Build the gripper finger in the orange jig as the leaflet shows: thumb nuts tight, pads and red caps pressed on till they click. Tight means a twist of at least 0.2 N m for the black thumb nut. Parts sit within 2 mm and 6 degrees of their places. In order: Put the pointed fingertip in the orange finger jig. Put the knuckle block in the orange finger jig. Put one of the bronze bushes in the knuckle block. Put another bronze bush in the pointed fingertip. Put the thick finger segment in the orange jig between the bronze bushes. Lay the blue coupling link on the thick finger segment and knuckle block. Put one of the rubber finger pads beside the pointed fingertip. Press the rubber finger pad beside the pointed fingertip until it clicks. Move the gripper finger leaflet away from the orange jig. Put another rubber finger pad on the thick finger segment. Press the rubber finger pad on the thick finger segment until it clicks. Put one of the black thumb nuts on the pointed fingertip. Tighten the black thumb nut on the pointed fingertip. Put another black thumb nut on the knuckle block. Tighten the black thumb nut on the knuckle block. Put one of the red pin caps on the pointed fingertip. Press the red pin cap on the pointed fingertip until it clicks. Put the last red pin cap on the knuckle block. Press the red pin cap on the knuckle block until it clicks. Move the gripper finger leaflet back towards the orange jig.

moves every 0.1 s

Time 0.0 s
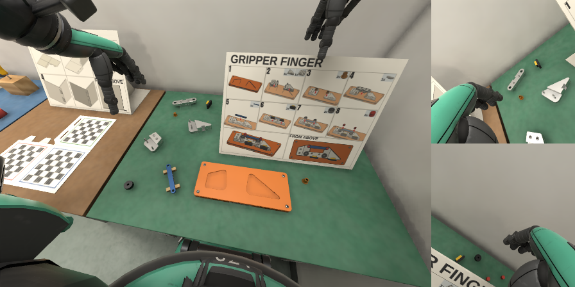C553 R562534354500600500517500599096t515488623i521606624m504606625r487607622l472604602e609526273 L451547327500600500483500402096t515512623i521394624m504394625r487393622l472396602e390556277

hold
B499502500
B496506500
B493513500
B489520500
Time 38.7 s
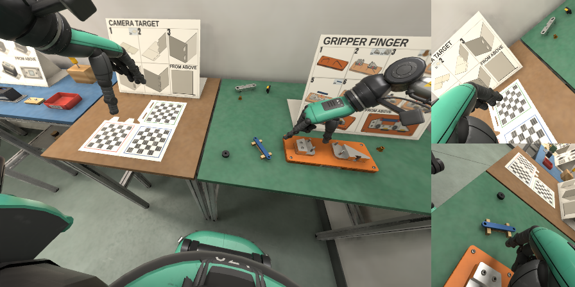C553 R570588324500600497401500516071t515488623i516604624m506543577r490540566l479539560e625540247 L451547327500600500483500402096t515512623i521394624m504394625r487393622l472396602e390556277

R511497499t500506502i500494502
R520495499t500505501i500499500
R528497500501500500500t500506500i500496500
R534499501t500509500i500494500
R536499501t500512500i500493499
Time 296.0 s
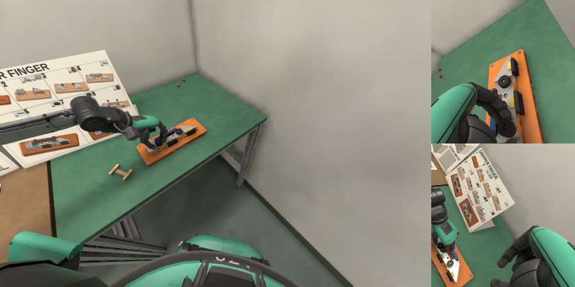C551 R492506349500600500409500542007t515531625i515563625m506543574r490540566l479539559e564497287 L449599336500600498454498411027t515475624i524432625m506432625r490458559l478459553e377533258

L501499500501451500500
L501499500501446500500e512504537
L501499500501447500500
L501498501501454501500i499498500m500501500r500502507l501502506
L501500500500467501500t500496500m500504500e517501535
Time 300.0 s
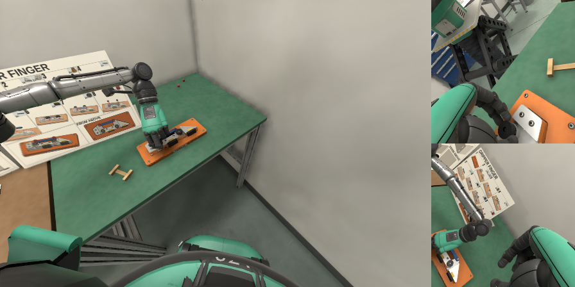C551 R492506349500600500409500542007t515531625i515563625m506543574r490540566l479539559e564497287 L449599336499600500466500594022t518472624i523435624m506434625r490457556l478458551e398535295

L499499500501455500500m500498500
L499500499500456500500i500499500
L499500499500463500500t499502500m500499500r500501502l500501501
L500501500500474499500t498502501i501500501m500499500r500502506l501502505
L500502500501485500500t497500501i501499501m500503500r500503510l501503508
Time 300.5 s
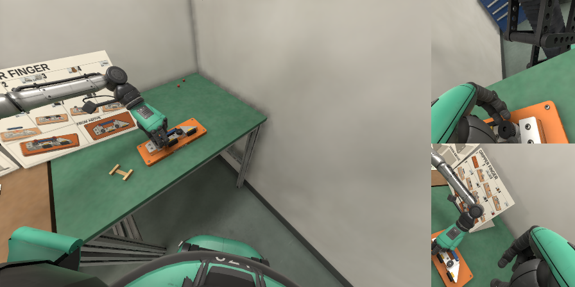C551 R492506349500600500409500542007t515531625i515563625m506543574r490540566l479539559e564497287 L449599337499600499415500553026t517474624i523433625m506432625r490458558l478459553e389535284

Lt498494501i501505501m500504500l501502507
L500500500t499496500i500504500m500505500
Lt500495500i500505500m501500500
L500500500500502499500t500498500i500501500m500501500
L500501500500510499500t501487496i499507498m500507497r500500498l500499499e506497509
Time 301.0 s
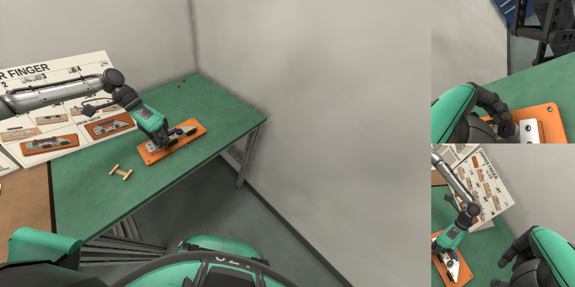C551 R492506349500600500409500542007t515531625i515563625m506543574r490540566l479539559e564497287 L449599337499600500413500549021t515471625i524436626m507434626r490460566l479461560e388535283

L500502500500518500500t502475491i498512496m499513495r500500497l501500497
L500502500500524501500i498512496l501500497
L500502500500523500500r500500497l501500497
L500501500500516500500t500474490i498513496m500512495r500500497l501500497
Lt499471488i498515495m500513495r500500497
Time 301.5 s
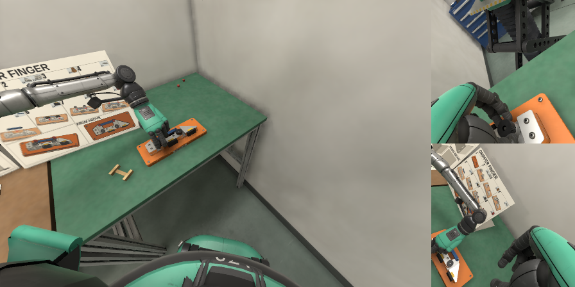C551 R492506349500600500409500542007t515531625i515563625m506543574r490540566l479539559e564497287 L449600337500600500432500574017t519469624i524437625m506436625r490460562l479461556e392535289

Lt498470487i498516494m500513494r500500497l500500498
Lr500499497l500500498
hold
L500501499500502500500t497471487r500499498l500499498
L499502499500504500500
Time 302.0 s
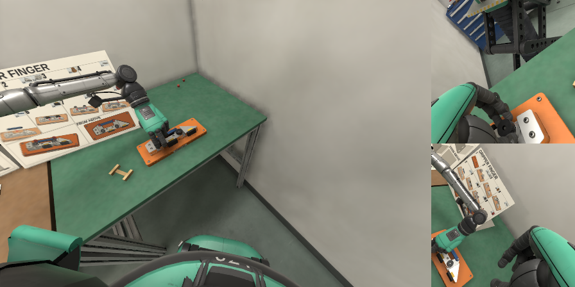C551 R492506349500600500409500542007t515531625i515563625m506543574r490540566l479539559e564497287 L449600337500600500435500576016t519468624i525437625m506436625r490459558l479461552e393535290

L499502499500507500500
L499501499500508501500t497471488i497514495r499499499l500499499
L499501499500508501500
L499501498500507500500
L499501498500508500500t496471487r500498499l500499500
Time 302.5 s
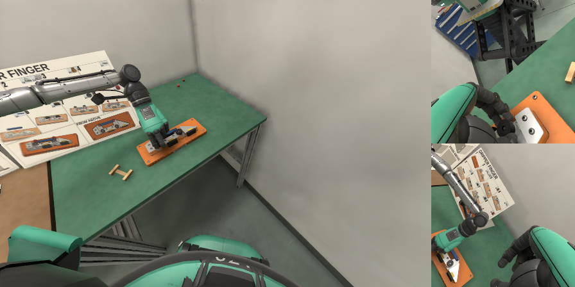C551 R492506349500600500409500542007t515531625i515563625m506543574r490540566l479539559e564497287 L448600337499600500444500583016t518468624i525438625m505436625r490459557l478459551e394535291

L498501498499508500500
L498501498499508501500
L498501498500508501500t497472488
L499501498500508501500
L498501498500508500500
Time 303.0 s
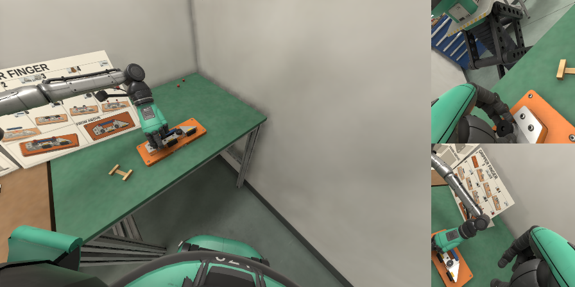C551 R492506349500600500409500542007t515531625i515563625m506543574r490540566l479539559e564497287 L448600336499600500456500590016t517468624i524438625m505436625r490457556l478458551e396535293

L498501498500508500500
L498501498500508500500
L498502498499508501500e505497505
L498501498499509501500
L498501498500507501500
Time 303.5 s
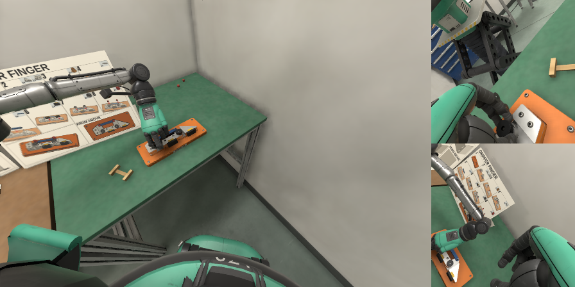C551 R492506349500600500409500542007t515531625i515563625m506543574r490540566l479539559e564497287 L448600337499600500468500595016t517468624i524438625m505436625r490457556l478458551e398534295

L498501498500504500500t496472488m501514494
hold
hold
L500501499500496501500
L502501500500492501500t497478492i498508497m500511496
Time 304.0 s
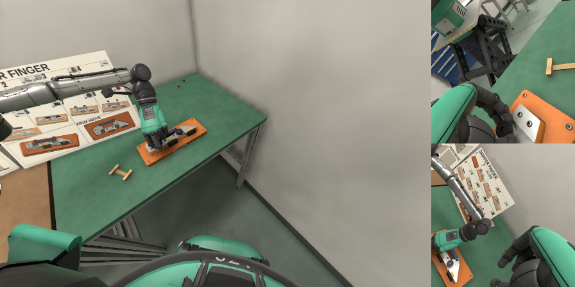C551 R492506349500600500409500542007t515531625i515563625m506543574r490540566l479539559e564497287 L448600337499600500469500595016t516468624i524440624m506435625r490457556l478458551e399534295

L503501500500493500500t499492498i499503499m500504499
Lt501501500i500499500m499500500
Lt501501500i500498500m500499500
Lt500501500i500498500m500498500
Lt500502500i500497500m500498500
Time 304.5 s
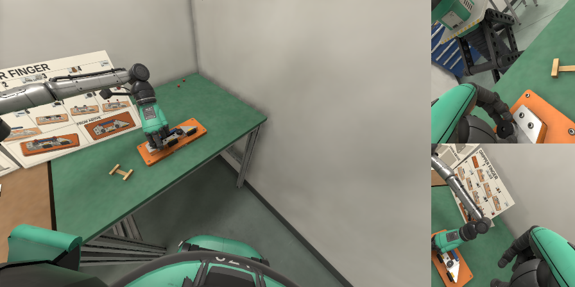C551 R492506349500600500409500542007t515531625i515563625m506543574r490540566l479539559e564497287 L449600337499600500463500593020t517471624i525438624m506433625r490457556l478458551e398535295

Lt499506500i500494501m500495500r500501501l500501501
Lt499506500i499492501m500496500r500500503l500500503
Lt499504500i499492501m500499500r500501504l500501504
Lt499501500r500503505l501502506
L500498499i499500500r500502506
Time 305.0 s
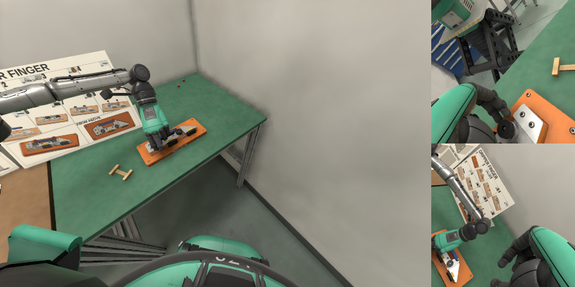C551 R492506349500600500409500542007t515531625i515563625m506543574r490540566l479539559e564497287 L449600337499600500463500593032t516477624i524429625m506429625r490458559l478459554e398535295

L499493499i500502500l500500502
L499488499r500499503l500500502
L499486500r500500502
L500486501
L500491501
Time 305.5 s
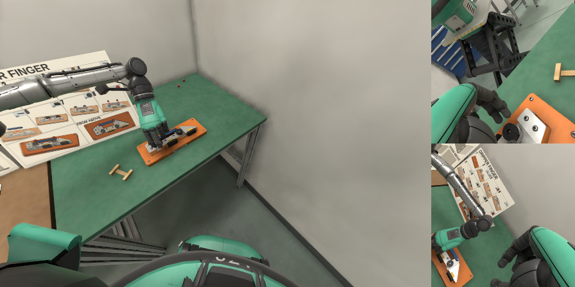C551 R492506349500600500409500542007t515531625i515563625m506543574r490540566l479539559e564497287 L448595337499600500463500593031t515477624i524430625m506430625r490460566l478461559e398533294

L500496500
hold
hold
L501500500500493500500
L501501500500485500500
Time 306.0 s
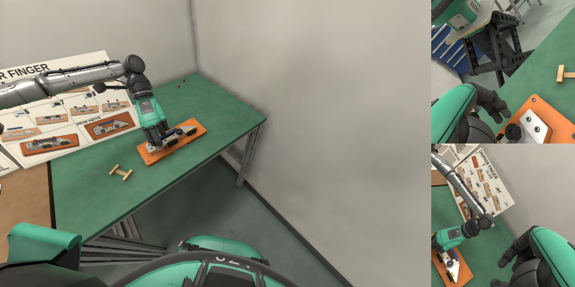C551 R492506349500600500409500542007t515531625i515563625m506543574r490540566l479539559e564497287 L449594337499600500458500591031t515477624i524430625m506430625r490460566l478461559e397533294

L500504499500475500500
L499507499500468500500t500499500e482500480
L499509500501466500500e482499479
L500509500501469499500
L500507500500478499500m500501500
